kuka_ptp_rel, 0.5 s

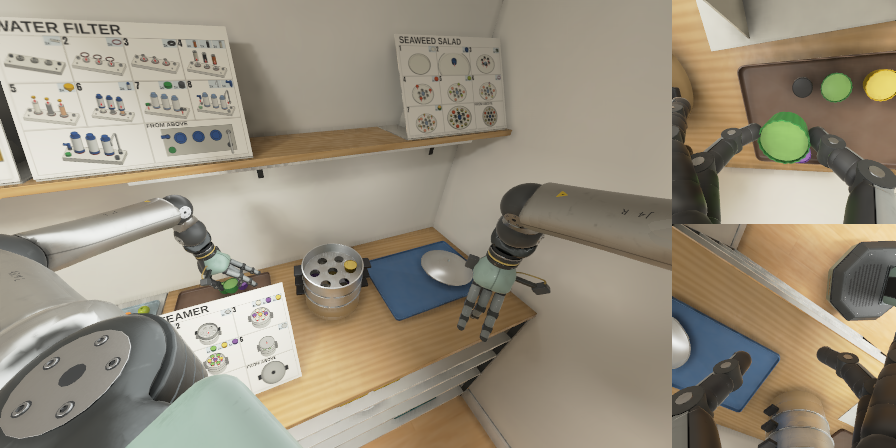R joints 113 2 -126 71 -63 33 -24, 618 -33 281, 0 0 -100, -100 -5 0, 62, tips 0 -41 145, 23 100 132, 0 39 146, -23 100 132. L joints 91 104 -103 93 -71 8 33, 321 633 167, 13 -14 -98, -68 71 -19, 42, tips 0 31 144, 23 -87 140, 0 -28 146, -23 -93 137. Torso joints 892. Base. Head 36 35. Camera 126 55 775, 66 47 -58, 58 -81 0

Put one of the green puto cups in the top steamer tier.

R: PTP_REL {A1 0.04, A2 0.01, A3 0.03, A4 0.07, A5 -0.02, A6 -0.02, A7 0.05}
L: PTP_REL {A1 1.17, A2 -5.05, A3 3.18, A4 9.93, A5 -1.45, A6 -4.06, A7 22.00}
L: GRIP(26.7)
